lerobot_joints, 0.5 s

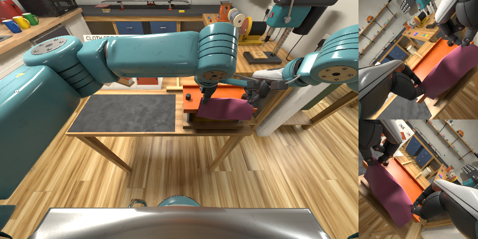R joints 88 68 -68 132 66 -81 56, 449 -250 225, 0 0 -100, 99 13 0, 0, tips 15 39 123, 17 53 124, 7 45 62. L joints 100 1 -83 100 57 -97 88, 449 -87 224, -1 0 -100, -99 12 1, 0, tips 16 -38 124, 18 -53 124, 7 -45 63. Torso joints 310. Base. Head 0 53. Camera 141 0 517, 60 0 -80, 0 -100 0
{"right_j1.pos": 87.9, "right_j2.pos": 67.8, "right_j3.pos": -68.0, "right_j4.pos": 131.8, "right_j5.pos": 65.9, "right_j6.pos": -81.1, "right_j7.pos": 55.7, "right_grip.pos": 0, "right_thumb_x.pos": 15.4, "right_thumb_y.pos": 38.9, "right_thumb_z.pos": 123.4, "right_index_x.pos": 17.4, "right_index_y.pos": 53.0, "right_index_z.pos": 123.6, "right_middle_x.pos": 6.5, "right_middle_y.pos": 45.3, "right_middle_z.pos": 62.4, "left_j1.pos": 99.9, "left_j2.pos": 0.8, "left_j3.pos": -82.9, "left_j4.pos": 99.8, "left_j5.pos": 57.2, "left_j6.pos": -97.0, "left_j7.pos": 88.1, "left_grip.pos": 0, "left_thumb_x.pos": 15.6, "left_thumb_y.pos": -38.2, "left_thumb_z.pos": 123.6, "left_index_x.pos": 17.6, "left_index_y.pos": -52.6, "left_index_z.pos": 123.8, "left_middle_x.pos": 6.8, "left_middle_y.pos": -44.7, "left_middle_z.pos": 62.8, "t1.pos": 309.7, "forward.pos": 0.0, "left.pos": 0.0, "turn_left.pos": 0.0, "pan.pos": 0.1, "tilt.pos": 53.1}

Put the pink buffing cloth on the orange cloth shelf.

{"right_j1.pos": 83.9, "right_j2.pos": 61.7, "right_j3.pos": -71.1, "right_j4.pos": 120.0, "right_j5.pos": 59.8, "right_j6.pos": -75.2, "right_j7.pos": 51.2, "right_grip.pos": 0, "right_thumb_x.pos": 16.4, "right_thumb_y.pos": 48.9, "right_thumb_z.pos": 120.3, "right_index_x.pos": 18.4, "right_index_y.pos": 45.6, "right_index_z.pos": 120.7, "right_middle_x.pos": 6.5, "right_middle_y.pos": 45.3, "right_middle_z.pos": 62.3, "left_j1.pos": 97.1, "left_j2.pos": 0.8, "left_j3.pos": -86.8, "left_j4.pos": 88.9, "left_j5.pos": 53.8, "left_j6.pos": -87.6, "left_j7.pos": 81.0, "left_grip.pos": 0, "left_thumb_x.pos": 16.6, "left_thumb_y.pos": -48.2, "left_thumb_z.pos": 120.2, "left_index_x.pos": 18.6, "left_index_y.pos": -44.6, "left_index_z.pos": 120.7, "left_middle_x.pos": 6.7, "left_middle_y.pos": -44.3, "left_middle_z.pos": 63.3, "t1.pos": 310.0, "forward.pos": 0.1, "left.pos": 0.0, "turn_left.pos": 0.0, "pan.pos": 0.1, "tilt.pos": 53.0}
